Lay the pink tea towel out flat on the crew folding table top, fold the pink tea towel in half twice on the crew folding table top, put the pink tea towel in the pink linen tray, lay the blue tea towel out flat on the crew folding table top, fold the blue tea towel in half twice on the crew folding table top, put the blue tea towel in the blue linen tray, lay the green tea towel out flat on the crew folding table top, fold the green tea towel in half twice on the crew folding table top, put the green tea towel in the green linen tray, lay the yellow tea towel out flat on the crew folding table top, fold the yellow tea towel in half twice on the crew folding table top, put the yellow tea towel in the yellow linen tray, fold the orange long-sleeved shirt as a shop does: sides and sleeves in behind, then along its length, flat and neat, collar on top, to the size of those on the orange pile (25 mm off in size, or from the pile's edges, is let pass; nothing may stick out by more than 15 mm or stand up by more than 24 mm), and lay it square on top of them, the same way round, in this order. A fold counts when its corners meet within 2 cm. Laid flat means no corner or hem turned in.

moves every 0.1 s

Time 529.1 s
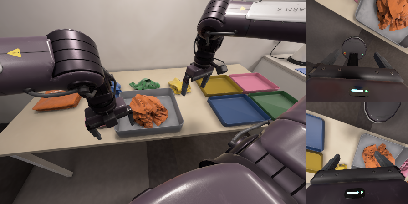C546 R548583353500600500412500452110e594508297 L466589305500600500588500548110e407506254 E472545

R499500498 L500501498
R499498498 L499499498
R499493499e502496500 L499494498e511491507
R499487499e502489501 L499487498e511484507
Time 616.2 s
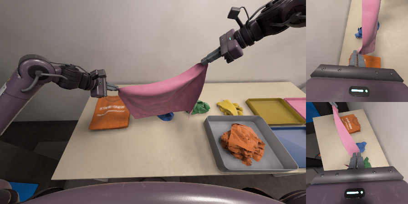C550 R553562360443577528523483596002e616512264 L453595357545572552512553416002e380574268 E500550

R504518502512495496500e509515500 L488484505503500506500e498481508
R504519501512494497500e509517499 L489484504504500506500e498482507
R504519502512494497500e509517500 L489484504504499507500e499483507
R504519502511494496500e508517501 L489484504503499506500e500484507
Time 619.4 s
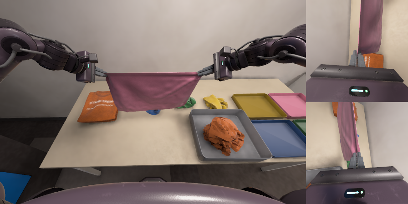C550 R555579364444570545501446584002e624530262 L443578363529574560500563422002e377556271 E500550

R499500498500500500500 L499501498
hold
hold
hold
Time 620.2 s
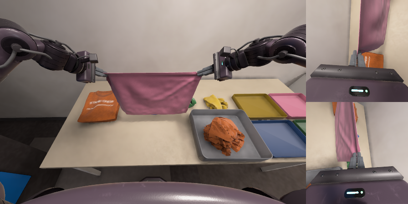C550 R555579364444570545501446584002e625530262 L443578363529574560500563422002e377556270 E500550

hold
hold
hold
hold
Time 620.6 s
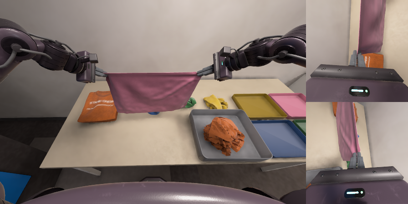C550 R555579364444570545501446584002e625531262 L443578363529574560500563422002e377556271 E500550

hold
hold
hold
hold
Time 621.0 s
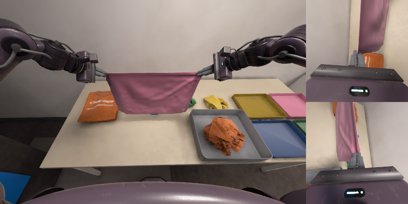C550 R555578364444570545501446584002e625530262 L443578363529574560500563422002e377556271 E500550

hold
hold
hold
hold
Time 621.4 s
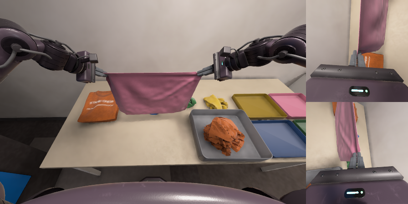C550 R555578364444570545501446584002e625530262 L443578363529574560500563422002e377556271 E500550

hold
hold
hold
hold
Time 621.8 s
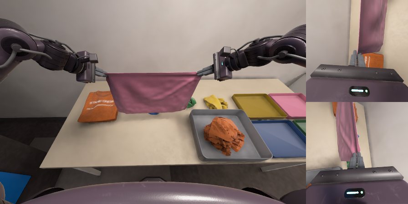C550 R555578364444570545501446584002e625530262 L443578363529574560500563422002e377556271 E500550

hold
hold
hold
hold
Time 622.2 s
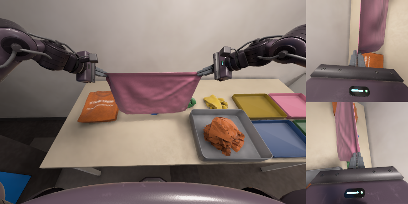C550 R555578364444570545501446584002e625530262 L443578363529574560500563422002e377556271 E500550

hold
hold
hold
hold
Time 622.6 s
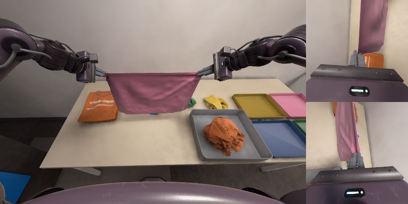C550 R555578364444570545501446584002e625530262 L443578363529574560500563422002e377556271 E500550

hold
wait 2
R501502500 L499502500
R500505503500501499500 L498505502
R498510506e496502511 L497511506
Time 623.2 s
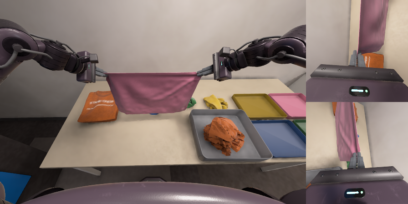C550 R555579365444570545501446584002e624530263 L443579363529574560500563422002e377557271 E500550

R496514509500502499500 L496515510
R495518512499503499500 L494519513500499501500
R495519514499503499500 L493521515
R496520512499503499500 L493522514
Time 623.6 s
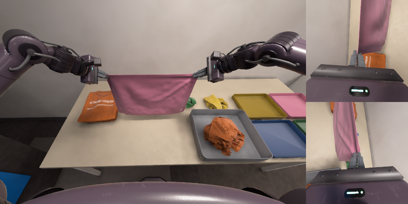C550 R553586370446571546502447585002e622531268 L441586369528575560500563422002e378559272 E500550

R496521509500503499500 L494521512500500500500
R497522506500503499500 L495522508
R499523504499503499500 L497522504500499501500
R501523501499503499500 L499523500
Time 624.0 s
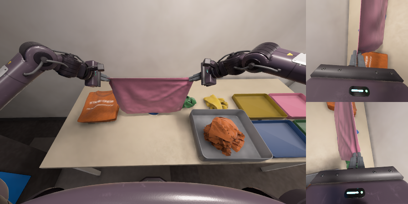C550 R551596374449572547505448585002e620532273 L439595373527575560500562422002e379562272 E500550

R501523497499504498500 L500523497499499501500
R501522491499504498500e501509502 L499523491
R500521485499504499500e504511498 L499521486
R501520479499504499500 L499521479
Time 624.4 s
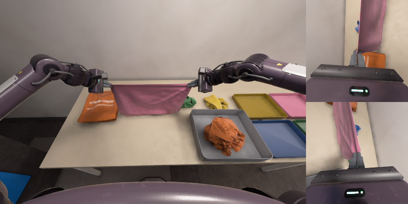C550 R551606370453574548508449586002e621537272 L439605370526576559500561421002e378564269 E500550

R502519474499504498500 L499520474500499501500
R502520472499504498500 L499520472499499501500
R501520472498504498500 L500520472499499501500
R500519472498504498500 L500521472499499501500
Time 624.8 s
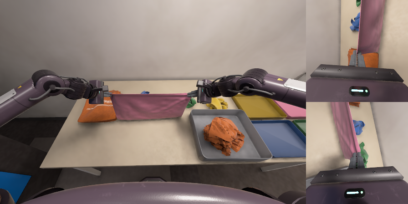C550 R551613361457575550511450586002e625541267 L439612361525577559500561421002e374563261 E500550

R500518472499504498500e507512487 L499521472
R501519472499504498500 L499519471499500501500
R502520471499504498500 L500519470
R502520472499504499500 L499520472500499501500
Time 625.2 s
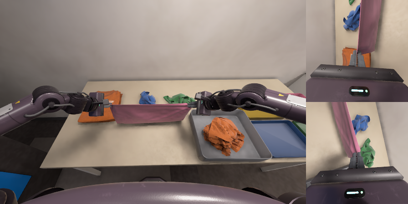C550 R551622349462577550515451586002e628546261 L439621349523578558500560420002e372561253 E500550

R502521474499504499500 L499521473
R501523474498504498500 L499524474499499501500
R500523474498503498500 L499525475
R500523475499503499500e502510490 L499525475
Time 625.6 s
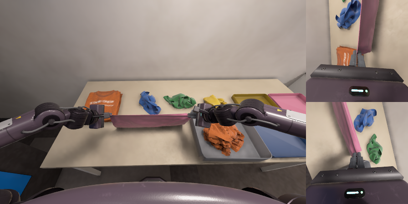C550 R552632337466579551519453586002e629549257 L439632337521579558501559419002e370558247 E500550

R500524475499504499500e503511490 L500525475500499501500
R500523476499504498500e502509493 L500524474499499501500
R500523477499503498500 L499524474
R500525477499503498500 L500526474
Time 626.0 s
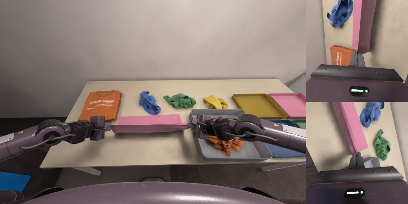C550 R551640328470581551522454586002e630553253 L439640328520580557501558419002e369556243 E500550

R500524477499503499500 L500525474500500501500
R500524476499503499500 L499524475499499501500
R500524476500504498500e500508497 L499524475499499501500
R500524477500504498500e500510498 L499524476
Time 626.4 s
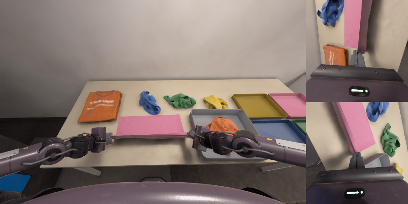C550 R551651317475582551526455585002e630556253 L439652317518581556501557418002e369557242 E500550

R501524478499503499500 L498523477500500501500
R502523480499503499500 L499522479
R502522480499503499500 L500521480500499501500
R501522481499503498500e498511503 L501522480
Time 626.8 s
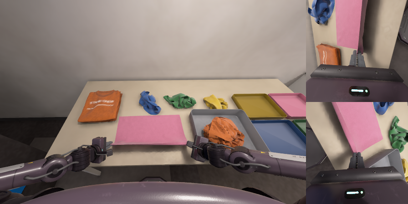C550 R552661308478583551529456585002e630560254 L439661308517581556501557418002e370560242 E500550

R500522481499503498500 L500522480499499501500
R500522480499504499500 L500521481
R500520481499504499500 L500520482
R500520482 L499519483500500501500
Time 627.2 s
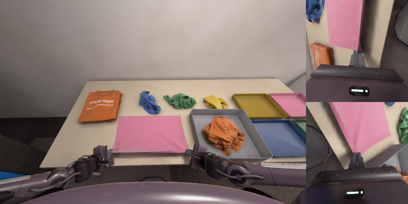C550 R551669300482585550532457584002e628566257 L439669300516582555501556417002e371565242 E500550

R501520484500502499500 L499518484
R501518485500502499500 L499517485
R501516487 L499516487
R501514489 L500514490e502506503
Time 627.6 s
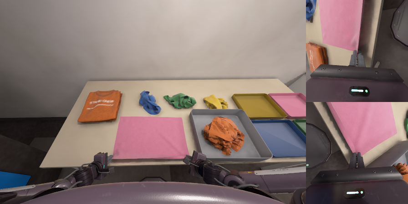C550 R552677294484585550534457584002e625571260 L439676294515582556501556417002e372570241 E500550

R501512492 L500512492
R500508495 L500508495
R500505496 L500506496
hold
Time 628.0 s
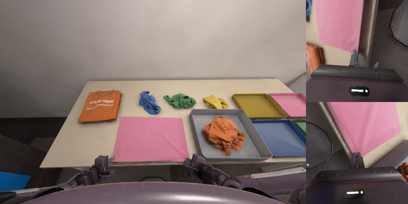C550 R552681292484585550534457584002e624574261 L439680291515582556501556417002e373573242 E500550

hold
hold
R500497503 L499496502
R500491507499499501500 L499490507
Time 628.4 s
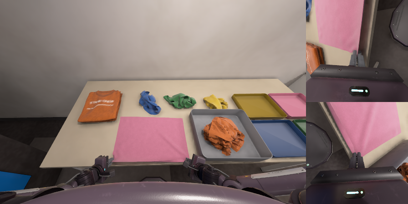C550 R551680292484585550533457584002e624574261 L439680292515582555501556417002e372572242 E500550

R501481514499497502500e512478481 L500480515500500499500
R502471520499495504500 L501471521500501498500
R502465526499494504500 L501464526500502497500
R502462531499494504500 L500461528
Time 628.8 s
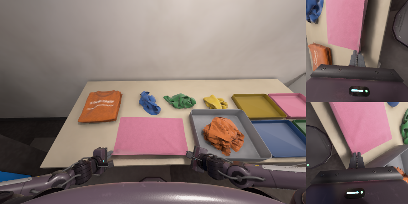C550 R552669301477585548530459586002e629564254 L439668301518581555501556417002e370564242 E500550

R501460531498494505500 L499460530500501498500
R500459529498494505500 L499460531500502497500
R501459528499494504500 L499460530500502497500
R501460529499495504500 L499461528500501498500
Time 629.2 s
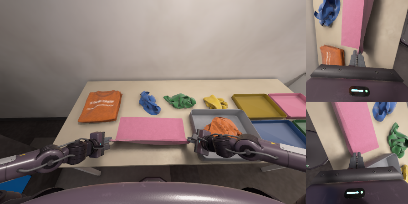C550 R552651314466583544524463590002e631556247 L439651314522581555501556417002e369553240 E500550

R501461531498495504500 L500462529500501498500
R501462533498496503500 L500463531500501498500
R502464534 L500465533
R502465535500499500500 L500465535
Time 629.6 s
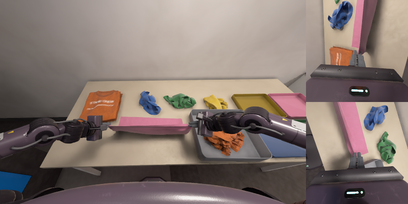C550 R552636327460582540521466591002e631554251 L439636326525580555502556417002e369553242 E500550

R501466536 L500465536
R500467537 L499465537
R500468538 L499466536
R500466538 L500466536
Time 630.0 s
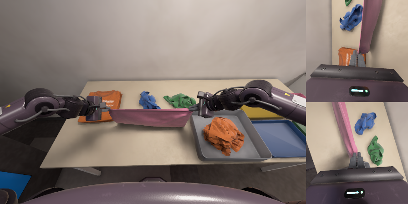C550 R552619345460582540521466592002e628553261 L439619344525580555502556417002e371559251 E500550

R500466537 L500467536
R500466537e487484529 L499468536
R500467536e485481529 L500469536e514503537
R501468535 L500470536
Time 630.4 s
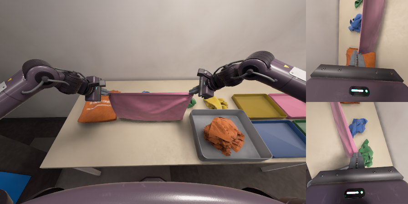C550 R552606360460582540521466592002e623547273 L439606358525580555502556417002e376563266 E500550

R501476530 L500476532
R501483527 L500484528
R501492524 L500492525
R501498521 L499498522
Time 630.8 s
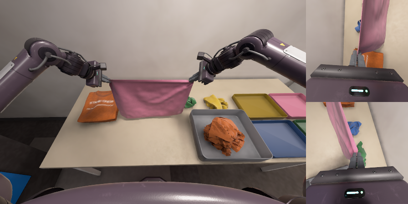C550 R552596373460582540521466592002e617543281 L439596373525580554502556417002e382562277 E500550

R501503519 L499501520
R501506517 L499503517
R501509512 L500507512
R502511506 L500510506
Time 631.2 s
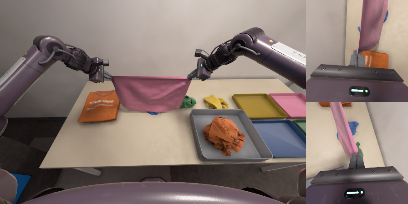C550 R552598382460582540521466592002e613543286 L439598382525580554502556417002e386562282 E500550

R502514501 L500513500
R501516496 L499515496
R501519487499501499500 L499519488500500501500
R501520480499501498500 L500520482500499501500
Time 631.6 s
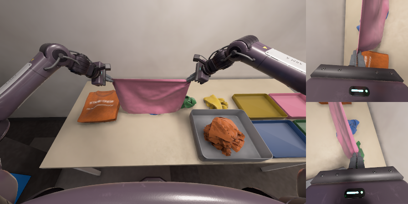C550 R552603382460583540521466592002e613546286 L439603382524580555502556417002e385565281 E500550

R501514484 L500513485
L499505493
L499502498
hold
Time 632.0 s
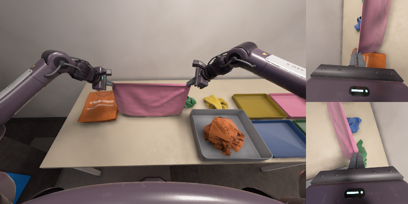C550 R552607378461583540521466592002e615547285 L439607378523580555502556417002e384566278 E500550

hold
R501510485499500499500 L499510484500500502500
R501519472498501498500 L500519470500499503500
R501524466498501497500 L500525464
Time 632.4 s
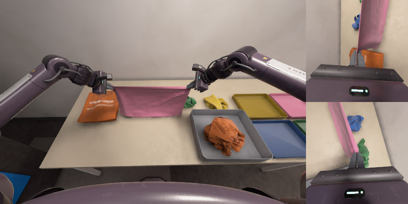C550 R552610374462584539521467592002e617548281 L439610373522581554501556417002e381566274 E500550

R501525466498500497500 L499526465500499502500
R501527467498500497500 L500527467500499502500
R500527467498501497500 L500527469500498502500
R500527467497501497500 L499526469500498502500
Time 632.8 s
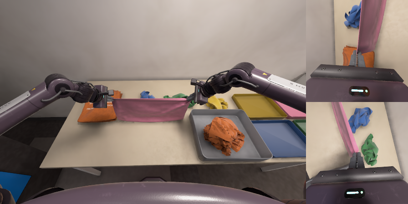C550 R552622359466587536520469593002e622552275 L439623358517582555501556417002e376567265 E500550

R500526467497501498500e505502491 L499525468500499502500
R500526466498501498500 L500525468
R500525467498501497500 L500525468500500501500
R500526468498500497500 L500526468
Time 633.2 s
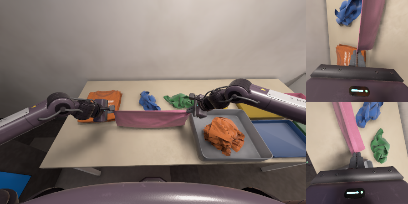C550 R552633345470589534521471594002e624554270 L439633345515582555501556417002e373566256 E500550

R500527469498500497500 L499526468
R500527469498501498500 L499526468
R501526468498501498500 L499526468
R500526469498501498500 L499526467
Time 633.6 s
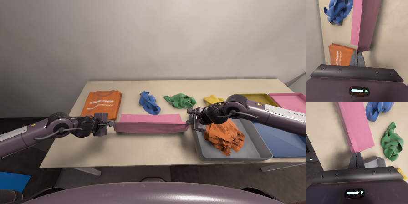C550 R552645331473591531520474594002e626556266 L439644332515582555501556417002e371563248 E500550

R500527469498501497500 L500526467
R500527469498500497500 L500526468
R500526470498500498500 L499525470
R501524473498501498500 L500523473
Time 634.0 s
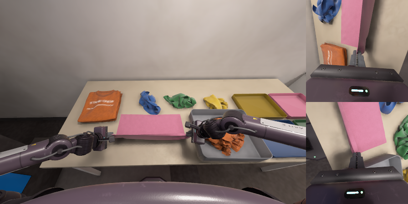C550 R551655320476593529520476595002e627560264 L439654320515582555501556417002e370561244 E500550

R502522475 L501522476
R501521476499500498500 L501522478
R501521477499500498500e499503500 L500521479
R500521479499501498500e499503502 L500521480
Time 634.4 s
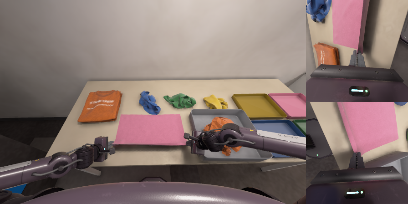C550 R552665308479594527520477595002e627562263 L439664309515582555501556417002e370564243 E500550

R500521479499501498500 L501520480
R500520479 L500519480
R500519480499500499500 L500518480
R500518481499500499500 L500517482
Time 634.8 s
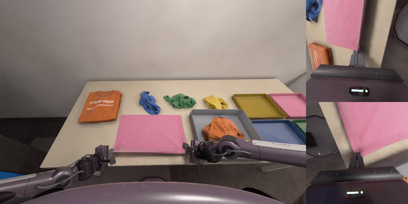C550 R552674300481595526521478595002e626566263 L439673301515582555501556417002e371568242 E500550

R501516483499500499500 L501516486
R501514486 L501514488
R501514487 L500513489e501504503
R501513488 L499512490
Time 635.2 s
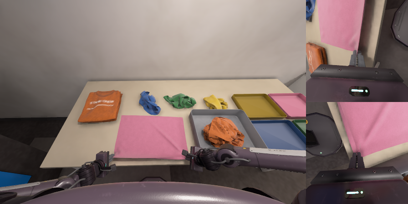C550 R552679294482595525521479596002e625568263 L440678296515582555501556417002e373572242 E500550

R500512490 L499510492
R500509492 L500507492
R501506494 L500505495
R502505495
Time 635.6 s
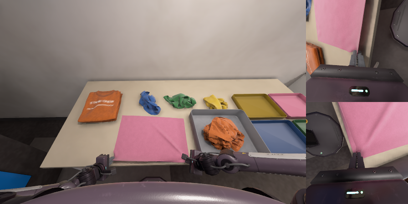C550 R551683291482595525521478595002e625570263 L439681293515582555501556417002e373574243 E500550

hold
hold
R503504496
R503504495 L499501499
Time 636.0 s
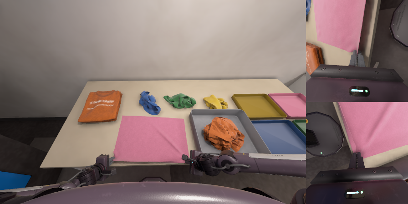C550 R552683290482595525520478595002e625570262 L439682293515582555501556417002e373574243 E500550

R504504492
R505504490 L498501498
R504504491
R504505493
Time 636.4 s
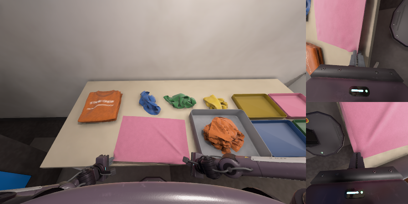C550 R552683288482595526520478595002e626570261 L439682293515582555501556417002e373574243 E500550

L499501499
R503504497
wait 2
R503504497499500499514 L499501499500500500514
R503504497499500499509 L499501499500500500509
hold
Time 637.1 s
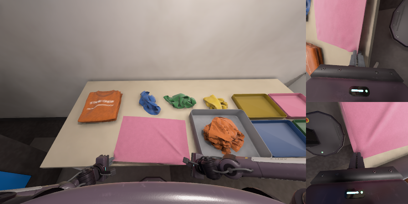C550 R552683287482595525520478596002e626570260 L439682293515582555501556417002e373574243 E500550

hold
L501500499
hold
hold
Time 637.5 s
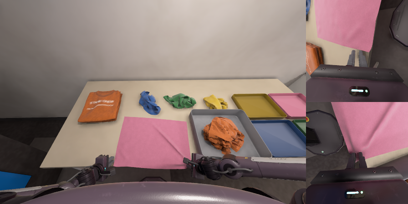C550 R553684287482595525520479596011e626570261 L439682293515582555501556417011e373574242 E500550

hold
R499501499500500500511 L500501499500500500511
hold
hold
hold
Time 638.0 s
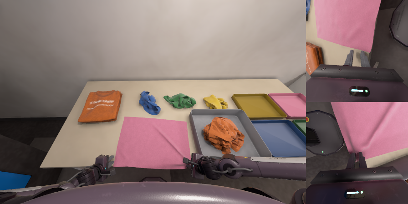C550 R553684287482595525520479596015e626570261 L439682293515582555501556417022e373574242 E500550

hold
hold
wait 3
R501501500
L501501500
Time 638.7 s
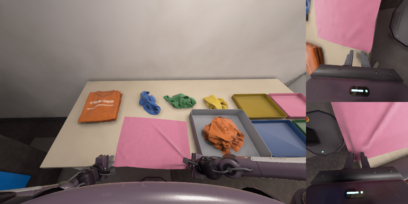C550 R553684287482595524520479596022e626570261 L439682293515582555501556417022e373574242 E500550

R501501500 L502501500
R501501499
L500501499
hold
hold
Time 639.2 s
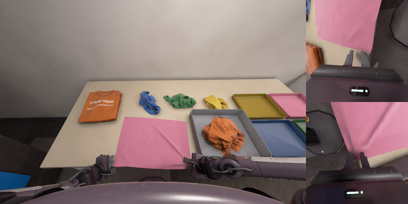C550 R553684287482595525520479596022e626570261 L439682293515582555501556417022e373574243 E500550

R500499498 L499499496
R501496496 L499496494
R503492494 L499492490
R504488493 L498489487
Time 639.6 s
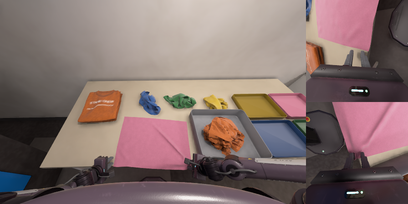C550 R554681285482595524520479596022e627568258 L438679290515582555501555417022e372572241 E500550

R504486492 L497487485
R504485493500502500505 L496486486500500500505
R504484497499506500500 L497486492498500501500
R503483503498510500504 L499487499497499502500
